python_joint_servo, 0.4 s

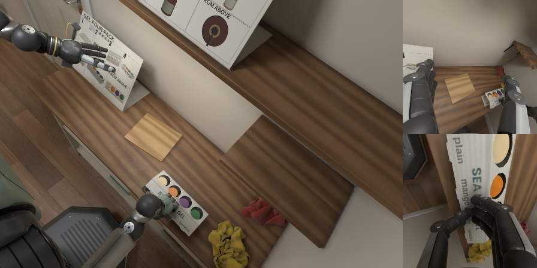R joints -21 9 -4 122 -4 -81 11, 413 -252 81, 35 -7 -93, 94 3 35, 0, tips 0 -4 142, 23 10 145, 0 10 147, -23 10 147. L joints 82 91 -93 138 -19 -16 -152, 529 236 410, 75 -47 -46, -28 -86 43, 126, tips 0 76 145, 23 -74 147, 0 -74 147, -23 -74 147. Torso joints 881. Base. Camera 214 -388 1105, 46 24 -86, 69 -70 17
right.servo_j([-0.366, 0.161, -0.064, 2.134, -0.069, -1.408, 0.197])
right.gripper.move(0.000)
right.move_thumb(0.000, -0.004, 0.142)
right.move_index(0.023, 0.010, 0.145)
right.move_middle(0.000, 0.010, 0.147)
right.move_ring(-0.023, 0.010, 0.147)
left.servo_j([1.437, 1.581, -1.625, 2.403, -0.326, -0.287, -2.653])
left.gripper.move(0.126)
left.move_thumb(0.000, 0.076, 0.145)
left.move_index(0.023, -0.074, 0.147)
left.move_middle(0.000, -0.074, 0.147)
left.move_ring(-0.023, -0.074, 0.147)
torso.move(0.881)
base.move(0.000, 0.000, 0.000)

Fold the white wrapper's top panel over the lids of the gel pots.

right.servo_j([-0.410, 0.233, -0.109, 2.153, -0.027, -1.308, 0.246])
right.move_thumb(0.000, -0.003, 0.141)
right.move_index(0.023, 0.013, 0.147)
right.move_middle(0.000, 0.009, 0.146)
right.move_ring(-0.023, 0.009, 0.147)
left.servo_j([1.437, 1.580, -1.626, 2.400, -0.326, -0.286, -2.653])
base.move(0.000, 0.000, -0.001)
